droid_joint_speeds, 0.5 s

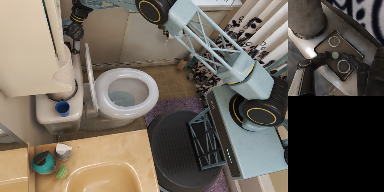R joints 41 69 -12 68 59 60 -36, 737 -504 -20, 43 40 -81, 67 -74 -1, 32, tips 0 -29 176, 30 122 159, 0 26 178, -30 124 157. Torso joints 530. Camera 679 185 1017, -26 -35 -90, -96 20 20

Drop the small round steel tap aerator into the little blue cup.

[0.00, 0.00, 0.00, 0.00, 0.00, 0.00, 0.00, 0.91, 0.000, 0.019, -0.001, 0.000, -0.001, 0.003, 0.000, -0.021, -0.001, 0.000, 0.000, 0.000, 0.000]
